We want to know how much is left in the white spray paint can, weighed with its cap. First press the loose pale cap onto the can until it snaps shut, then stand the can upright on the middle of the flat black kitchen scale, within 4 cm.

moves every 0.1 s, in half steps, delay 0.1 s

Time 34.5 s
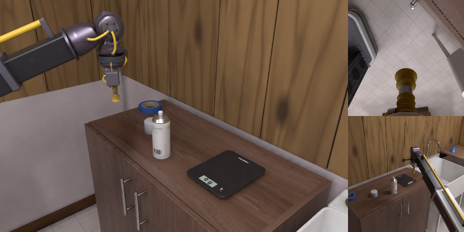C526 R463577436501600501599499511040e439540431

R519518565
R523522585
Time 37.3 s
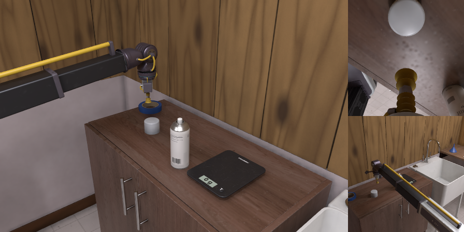C526 R477614519501600501599499511040e455572505

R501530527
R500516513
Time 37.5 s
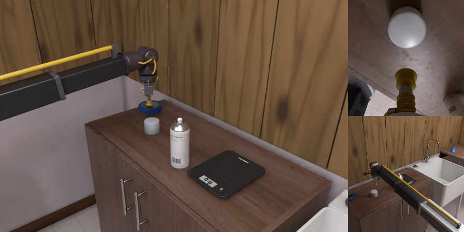C526 R477617522501600501599499511040e455575508

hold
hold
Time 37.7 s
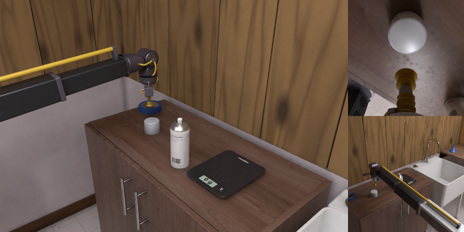C526 R477618522501600501599499511040e455576508

R500500500
hold
R502506504
R502516508
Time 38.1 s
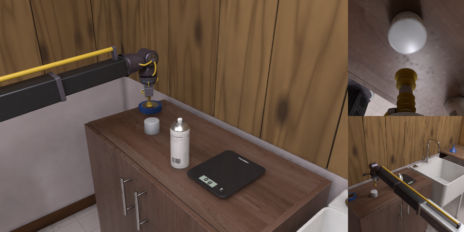C526 R477618522501600501599499511040e455576508

R502530512
R504542516
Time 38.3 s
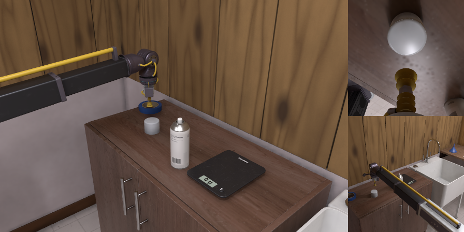C526 R477620523501600501599499511040e455578510

R507548517
R506552515
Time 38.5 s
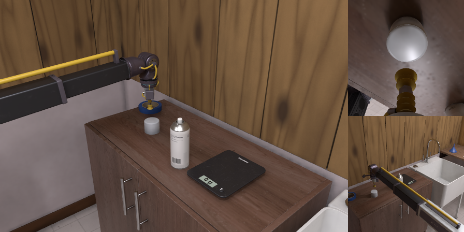C526 R477624525501600501599499512040e456582511

R501550511
R498544505
